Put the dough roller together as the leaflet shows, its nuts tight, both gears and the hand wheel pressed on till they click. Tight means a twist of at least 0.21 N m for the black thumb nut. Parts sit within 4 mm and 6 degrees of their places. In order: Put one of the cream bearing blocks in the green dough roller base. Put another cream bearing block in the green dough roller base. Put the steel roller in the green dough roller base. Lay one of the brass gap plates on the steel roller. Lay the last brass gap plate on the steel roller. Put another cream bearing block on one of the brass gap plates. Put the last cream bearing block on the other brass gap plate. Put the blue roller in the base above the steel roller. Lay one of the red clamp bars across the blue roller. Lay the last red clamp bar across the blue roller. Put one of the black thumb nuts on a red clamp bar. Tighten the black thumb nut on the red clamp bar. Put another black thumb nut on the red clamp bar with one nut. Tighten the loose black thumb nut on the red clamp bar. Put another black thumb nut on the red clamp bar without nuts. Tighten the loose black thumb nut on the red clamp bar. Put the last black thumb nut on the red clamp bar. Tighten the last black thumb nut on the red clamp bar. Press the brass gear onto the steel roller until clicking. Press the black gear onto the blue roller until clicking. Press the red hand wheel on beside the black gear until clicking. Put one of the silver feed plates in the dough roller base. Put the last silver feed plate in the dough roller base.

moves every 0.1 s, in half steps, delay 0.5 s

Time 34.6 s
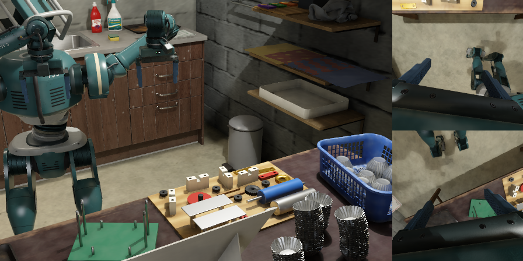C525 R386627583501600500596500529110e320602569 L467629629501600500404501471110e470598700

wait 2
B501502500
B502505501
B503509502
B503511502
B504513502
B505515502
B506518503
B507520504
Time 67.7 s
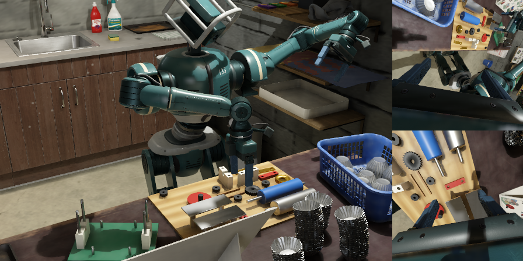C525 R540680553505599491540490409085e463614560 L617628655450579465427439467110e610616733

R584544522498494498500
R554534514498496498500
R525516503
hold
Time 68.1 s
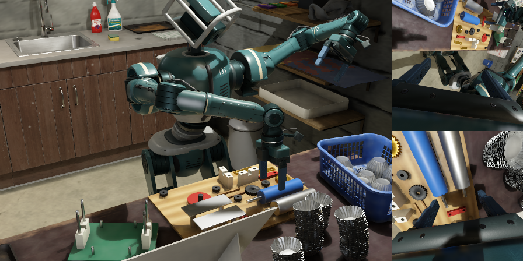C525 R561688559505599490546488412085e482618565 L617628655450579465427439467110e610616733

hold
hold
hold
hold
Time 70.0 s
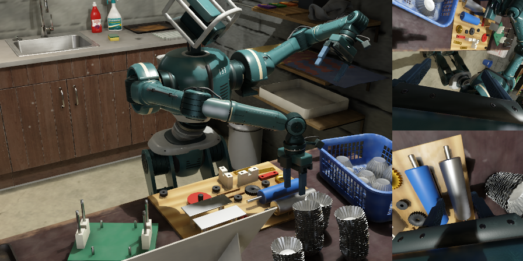C525 R577696563506599488550487414058e500627575 L617628655450579465427439468110e610616733

R502512500
hold
hold
R500500500500500500460
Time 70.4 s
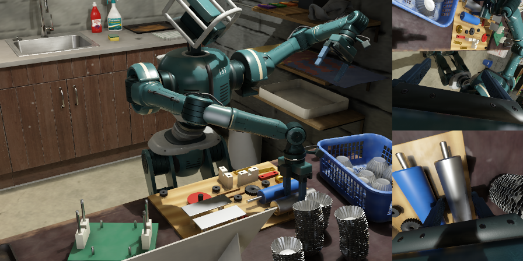C525 R578706562506599488550487414058e502633576 L617628655450579465427439467110e610616733

R500500500500500500460
R500500500500500500460
R500500498500500500490
R500496498500500500490
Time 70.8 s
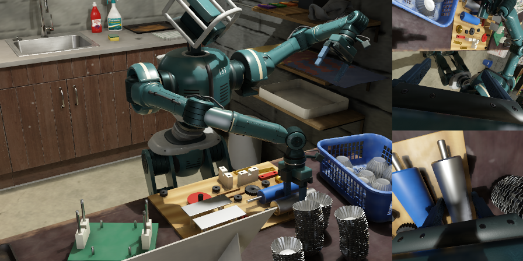C525 R578707562506599488550487414058e502634576 L617628655450579465427439468110e610616733

R500484500500500500490
R500466500
R500444500
R500428502
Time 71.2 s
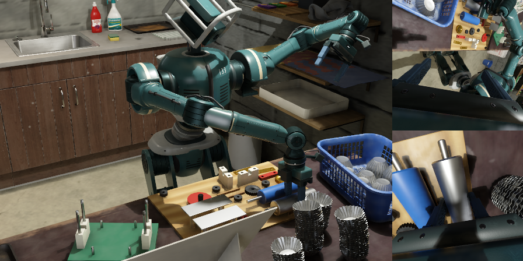C525 R578707562506599488550487414048e502634576 L617628655450579465427439468110e610616733

R500430502
R500444500
R498468500
hold
hold
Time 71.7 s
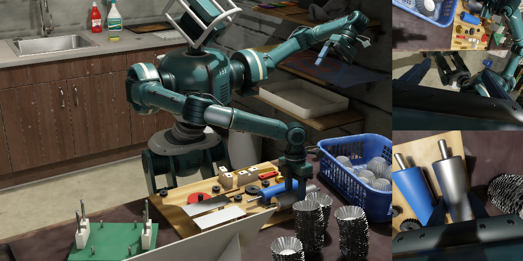C525 R578702562506599488550487414048e501631575 L617628655450579465428439467110e610616733

hold
hold
hold
hold
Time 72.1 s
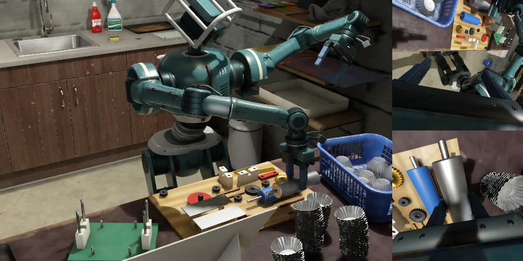C525 R578691562506599488550487414048e501625575 L617628655450579465428439467110e610616733

R500494502
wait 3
R465486491500504500500
R431478479502506500500
R401470465502508500500
R387466464504510499500e392462448
R380464461504514501500e385462458
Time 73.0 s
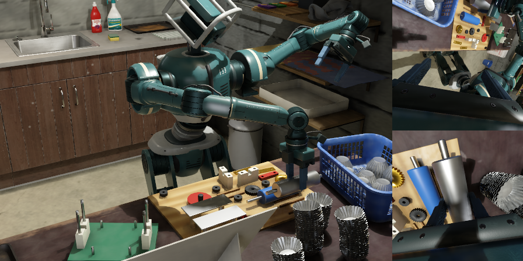C525 R578691562506599488550487414048e501626575 L617628655450579465428439467110e610616733

R380466463504514501500e388466470
R378466461504514501500
R378466461504514501500
R378464461504516501500
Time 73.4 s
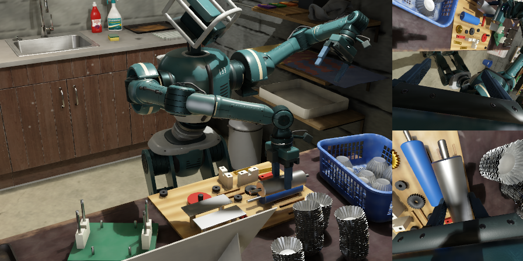C525 R559686556506599489545488411048e482619565 L617628655450579465428439468110e610616733

R380466463504516501500
R380466461504516501500
R378466461505516503500e399496516
R378464461505516503500e403494524
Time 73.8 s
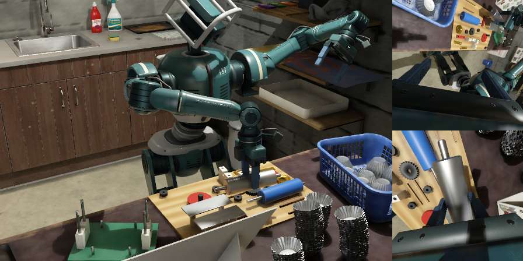C525 R534680547505600492535490407048e458614560 L617628655450579465428439468110e610616733

R380466463504514501500e408498529
R380466463502514502500
R380466463503516504500
R380468461503516504500
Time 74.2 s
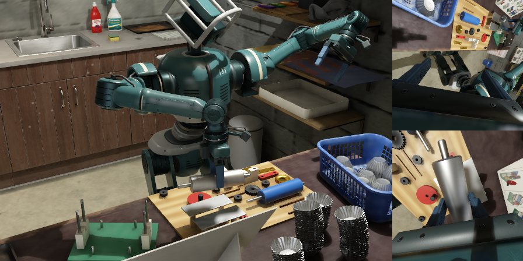C525 R512675540504600494525493404048e440613560 L617628655450579465428439468110e610616733

R380472461502514502500
R380480461502512502500
R380488461502512502500e453514530
R391510465502510502500e460516526
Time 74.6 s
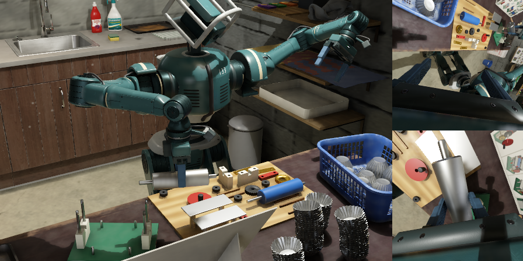C525 R486669532502600496515496401048e420613566 L617628655450579465428439468110e610616733

R406532470502506502500e467522521
R439546480500504502500
R472550491
R494548499
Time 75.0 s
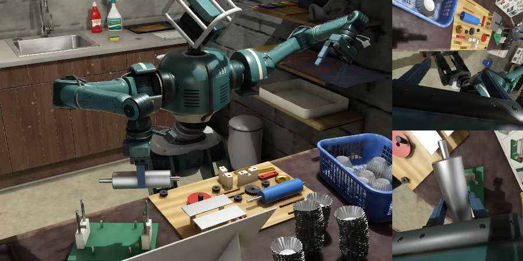C525 R460665523500600499505499400048e406618572 L617628655450579465427439468110e610616733

R500544500
R502544500
R500544500
R500544502
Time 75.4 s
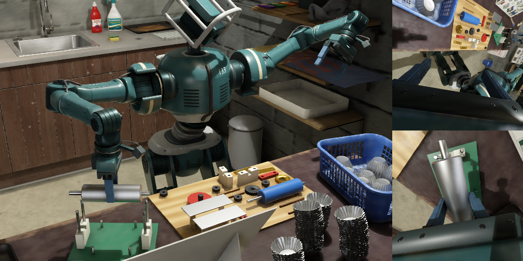C525 R443673517499600500500500400048e399622577 L617627655450579465427439467110e610616733

R500540502
R500522502
hold
R502492500
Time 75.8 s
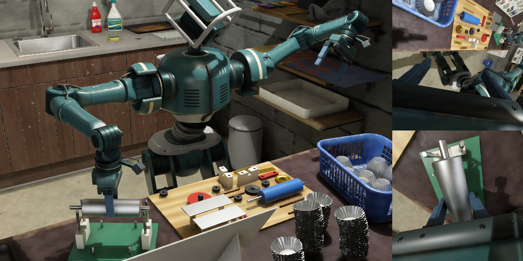C525 R443686517499600500500500400048e398626577 L617628655450579465427439467110e610616733

hold
hold
R500496500
R502500500
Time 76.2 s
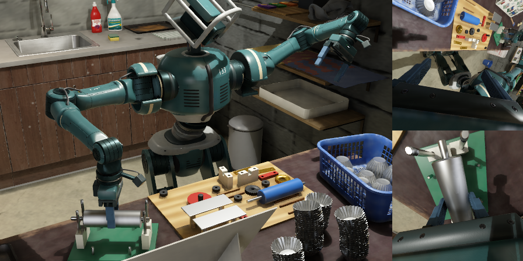C525 R443692517499600500500500400048e398628576 L617628655450579465427439467110e610616733

R502512500
R502522502
R500524502
R500518500
R500516500
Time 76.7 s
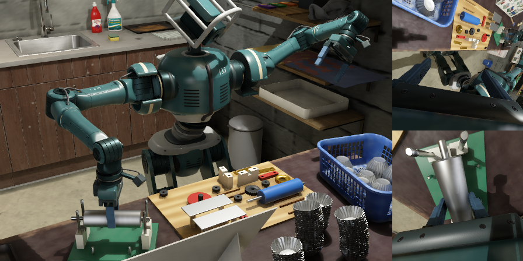C525 R443692517499600500500500400048e398628576 L617628655450579465427439467110e610616733

R500512500e504496497
R500506502
hold
hold
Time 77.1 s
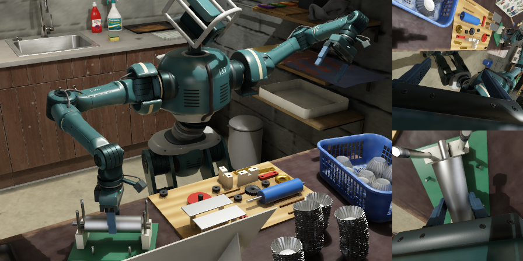C525 R443697517499600500500500400048e399629576 L617628655450579465427439467110e610616733

R500500500500500500540
R500500500500500500540
R500500500500500500540
R498502502500500502533
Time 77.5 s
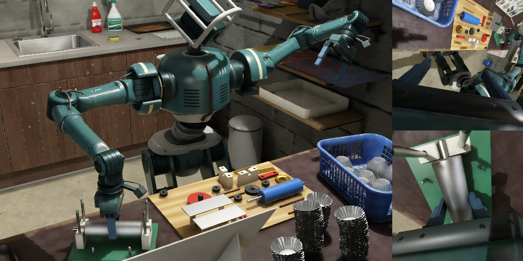C525 R443701517499600500500500400048e399629575 L617628655450579465427439467110e610616733

hold
R500500500500500500500
R500500500
hold
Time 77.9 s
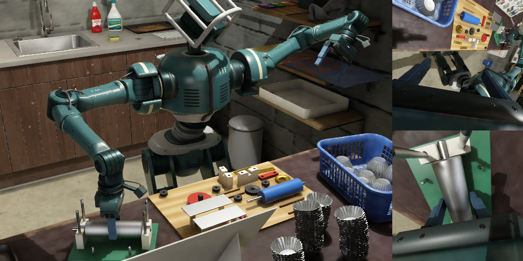C525 R444701517499600500500500400056e400629575 L617628656450579465427439468110e610616733

R498486500
R500458500
R507428507
R516406517
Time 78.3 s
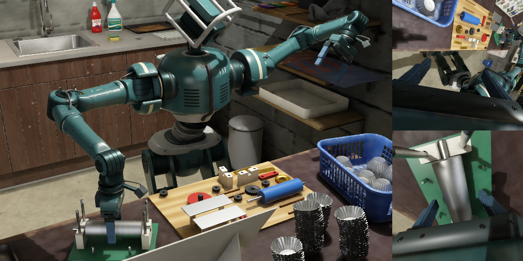C525 R443701517499600500500500400089e400629575 L617628655450579465427439468110e610616733

R533400534500504500500
R552414555502512500500
R570438574502518500500e503474504
R580466584500520500500
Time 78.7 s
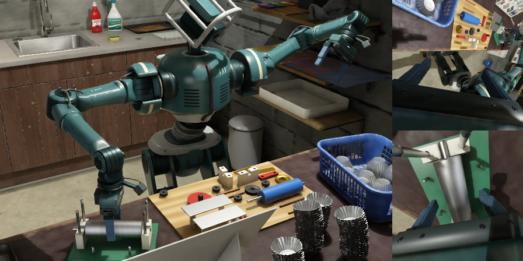C525 R443697517499600500500500400089e399628576 L617628655450579465427439468110e610616733

R587490589500524500500
R588508590502526500500
R588518590502526500500
R588524590502528500500e545474472
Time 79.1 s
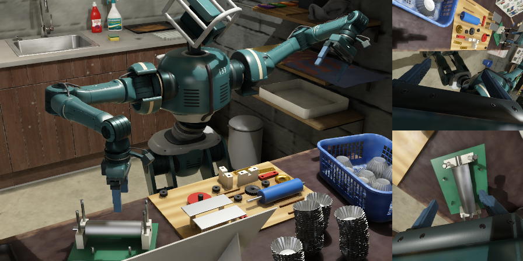C525 R450677524499600499496499400089e398624577 L617628655450579465427439468110e610616733

R590528590502528498500
R587528589502528498500
R588528590502530498500
R590528590502530498500e595472465
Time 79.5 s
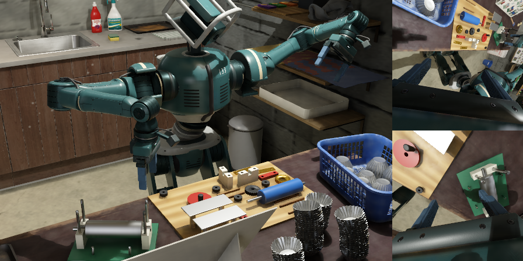C525 R470674545499600499477499403089e403619574 L617628655450579465427439468110e610616733

R590528590502530498500
R588528590500530498500
R590528592500530498500
R590528590502528498500e635486493
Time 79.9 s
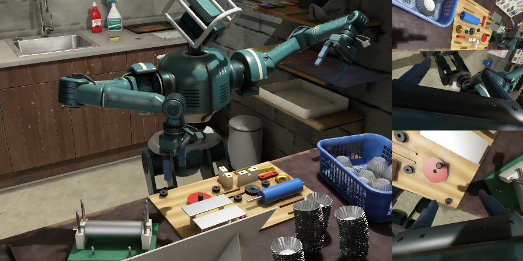C525 R486678562499600499460499408089e413615569 L617628655450579465427439467110e610616733

R590528592502528498500
R588528590502526498500
R588528590502526498500
R590528592502524498500
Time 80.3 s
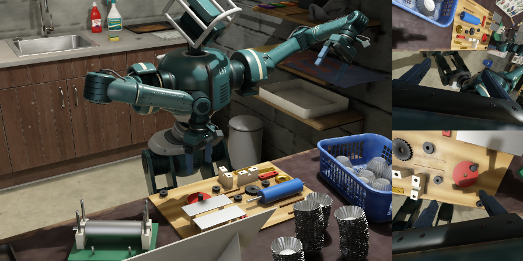C525 R504684581499600499441499419089e435609562 L617628655450579465427439467110e610616733

R582524583502520500500
R570522574502516500500
R549514551502512498500
R523506524
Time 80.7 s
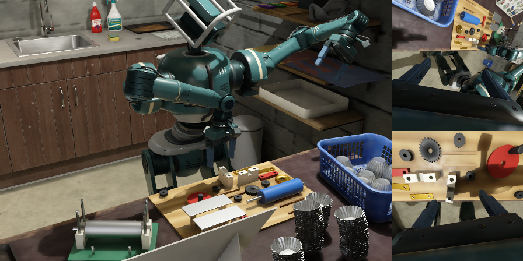C525 R523689600500600499426499433089e464607563 L617628655450579465427439467110e610616733

hold
hold
hold
hold
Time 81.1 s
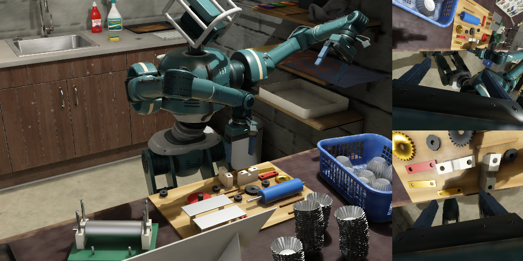C525 R540695618499600500416499446089e489611571 L617628655450579465427439467110e610616733

R500526500
R498552500500498500500e515520503
R500558500
R500554498
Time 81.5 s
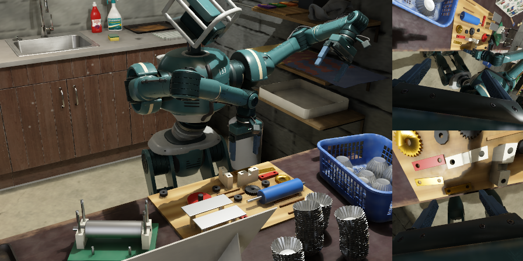C525 R543695621500600500415500448089e492611573 L617628655450579465427439468110e610616733

R500542498
R500528500
R500514500
hold
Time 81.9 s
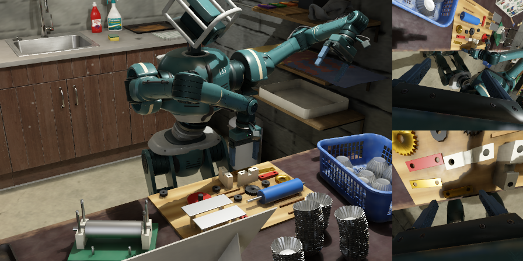C525 R542702621500600500415500447089e494614573 L617628655450579465427439468110e610616733

hold
R500502500500500500460
R500502500500500500460
R500502500500500500460
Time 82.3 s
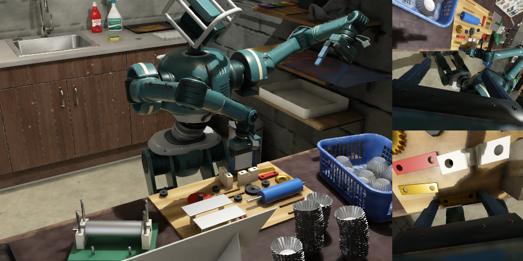C525 R542710621500600501415500447089e497618574 L617628655450579465427439468110e610616733

R500502500500500500460
R500502500500500500490
R500502500500500500490
R500494500500500500490
R500480500
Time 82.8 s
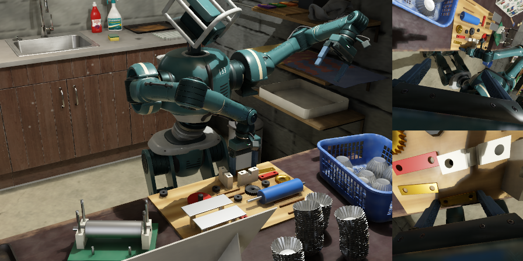C525 R542710621500600501415501447076e497619574 L617628655450579465427439468110e610616733

R500460500
R500444500
R500440500
R500444500
R500460500
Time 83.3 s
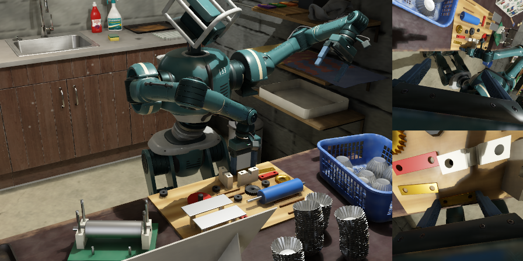C525 R542710621500600501415500447075e497618574 L617628655450579465427439468110e610616733

hold
hold
R500500500
hold
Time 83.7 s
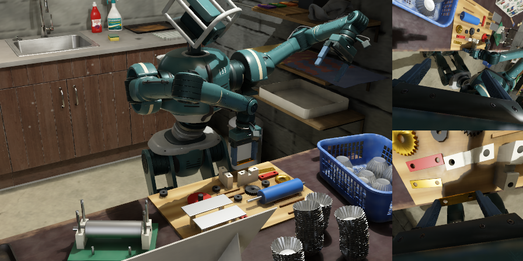C525 R543699621501600500415501447075e493613573 L617628655450579465427439468110e610616733

R489496486500496500500
R470492461500492500500
R450486433500486500500
R438480415500480500500
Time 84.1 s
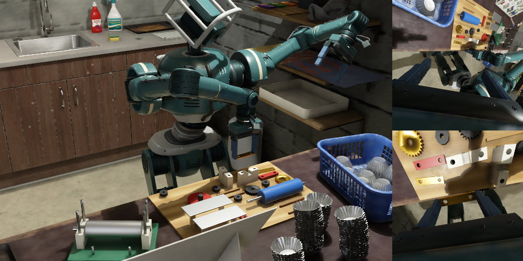C525 R542694621500600500415500447075e492610573 L617628655450579465427439468110e610616733

R430478406500476500500
R428478404498472502500e381492469
R427478402498470502500e382496479
R427478402500470502500e381504487
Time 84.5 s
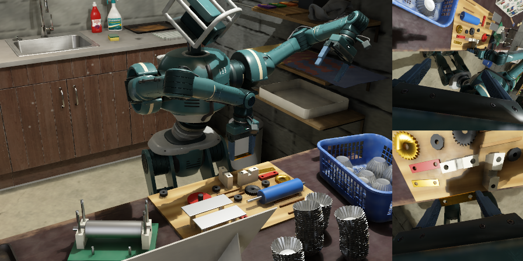C525 R538693615500600500418501443075e488610571 L617628656450579465428439468110e610616733

R427478402500470500500
R427478402498470500500
R429478402498468500500
R429478402500468502500
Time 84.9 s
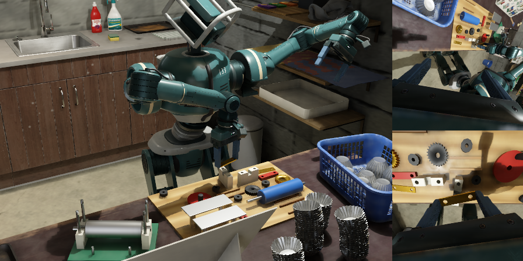C525 R523688595501600500430500429075e464609562 L617628655450579465428439468110e610616733

R427478402500468502500
R427476402498468500500e431514522
R430476404498470500500e445510521
R430478404498470500500e455510519
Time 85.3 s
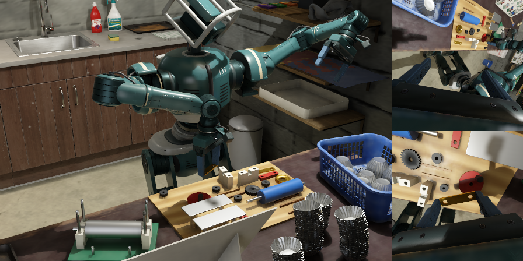C525 R508684574501600500447500415075e438611561 L617628655450579465428439468110e610616733

R429480402498470500500e464512515
R427480402498472500500e476510511
R430482404500474500500e485508507
R433488410500478500500e494506501 Le498496500
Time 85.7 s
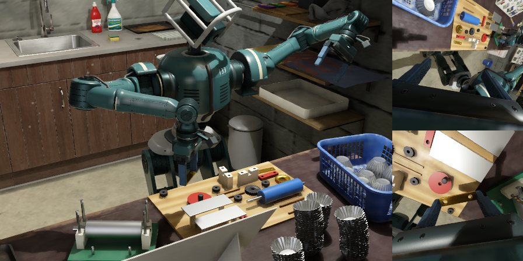C525 R492679553501600500469500405075e420615565 L617628655450579465427439468110e610616733

R446498423498482502500
R460510445
R479514467498494500500
R493508487
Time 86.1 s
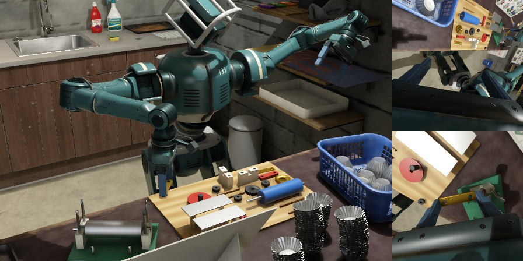C525 R477675532501600500489500401075e412618569 L617628655450579465427439468110e610616733

R500502498
hold
hold
hold
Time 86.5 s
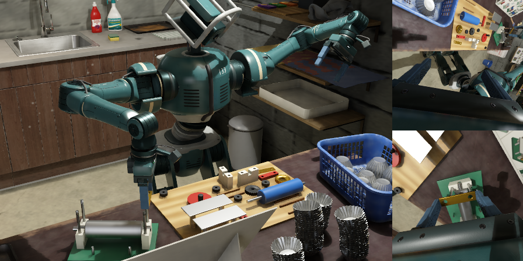C525 R466676517500600500500500400075e411620568 L617628655450579465428439467110e610616733

hold
R502500500
hold
R502500500
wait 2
R498506500
R496512501
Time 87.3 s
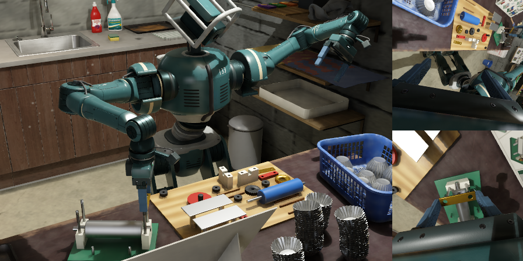C525 R466676517500600500501500400075e411620568 L617628655450579465427439468110e610616733

R496514501
R498512500
R500510500
R500510500
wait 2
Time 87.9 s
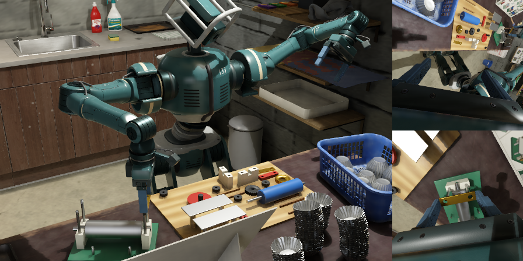C525 R466677517500600500501500400075e411620568 L617628655450579465427439468110e610616733

R500500500
hold
R500504500
R500526500
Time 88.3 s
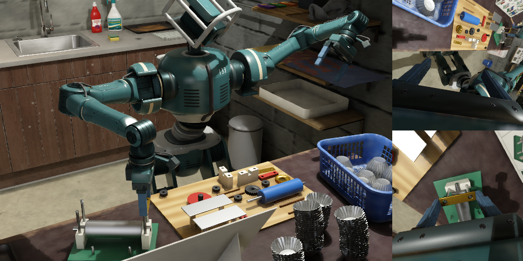C525 R465680517500600500501500400075e411621568 L617628655450579465427439468110e610616733

R500552500500502502500
R500564500
R500562500500500500500
R500548500
R500532500
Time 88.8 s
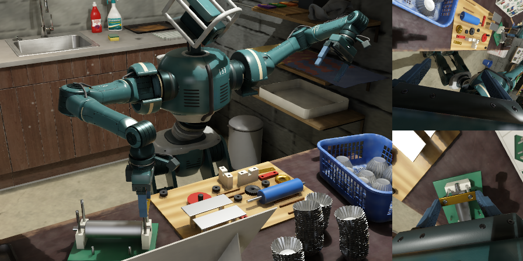C525 R465681517500600500501500400075e411621568 L617628655450579465427439468110e610616733

R500516500
hold
hold
R500502500500500500514
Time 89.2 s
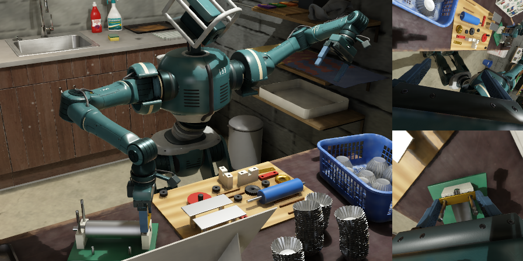C525 R465694517500600500500500400075e412625567 L617628655450579465427439468110e610616733

hold
hold
hold
hold
hold
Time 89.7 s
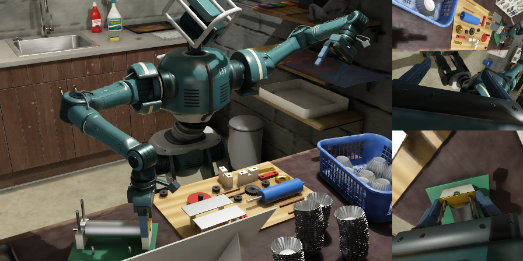C525 R465697517500600500500500400075e412627567 L617628655450579465427439468110e610616733

R500484500
R500460500
R500444500e499476504
R500438500
R502426502
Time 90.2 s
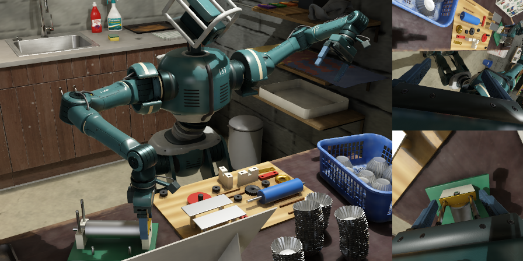C525 R465697517500600500500500400089e412627567 L617628655450579465427439468110e610616733

R505410505
R513398514500498500500
R524390526500496500500
R542400545500486500500e515456505
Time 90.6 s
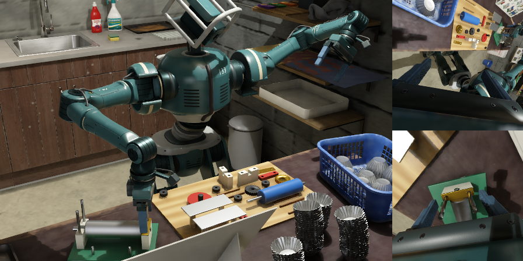C525 R465690517500600500500500400089e411625567 L617628655450579465427439468110e610616733

R560424565500472502500
R575454581500462502500
R583488585502458500500
R585514589502454500500
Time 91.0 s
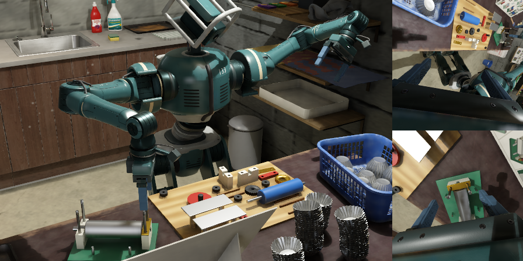C525 R467671518500600500500500400089e411619569 L617628655450579465427439468110e610616733

R583532589502450500500e538490486
R583540589500448500500
R583544587500448500500
R583546587502446500500
